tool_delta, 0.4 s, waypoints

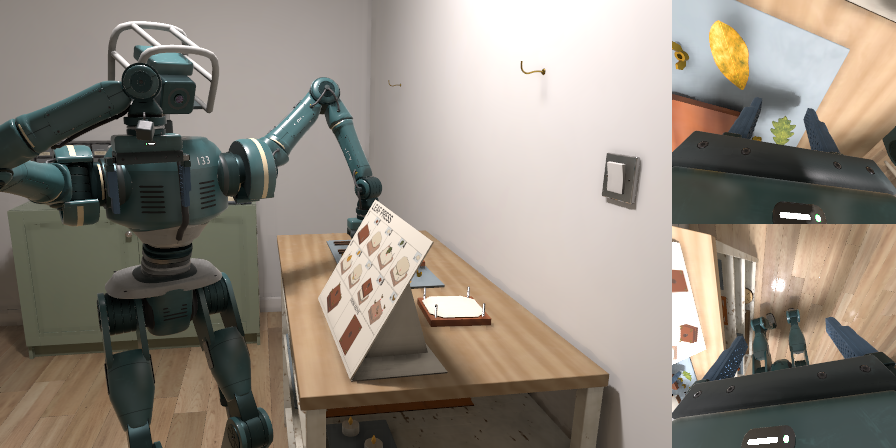R -329 182 929, 0 100 0, -85 0 -53, 110. L 92 453 1472, 0 100 0, -97 0 -24, 60. Base. Camera 516, 0 23 97, 100 0 0

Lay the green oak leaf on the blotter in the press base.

R500500500 L426514499500500502500
